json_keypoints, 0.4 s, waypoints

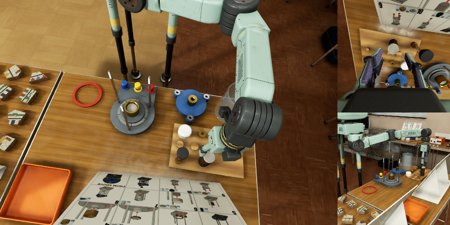R 736 301 911, 1 0 -100, 12 -99 0, 57. Base. Camera 883 134 1457, -43 4 -90, -8 99 8
{"arm": {"points": [734.9, 300.2, 1031.3, 730.9, 339.0, 911.5, 740.2, 262.5, 911.2]}, "base": [0.0, 0.0, 0.000]}

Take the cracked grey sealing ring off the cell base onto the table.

{"arm": {"points": [709.0, 253.3, 1080.5, 706.7, 298.3, 960.5, 711.8, 208.1, 960.5]}, "base": [-0.1, 0.0, 0.000]}
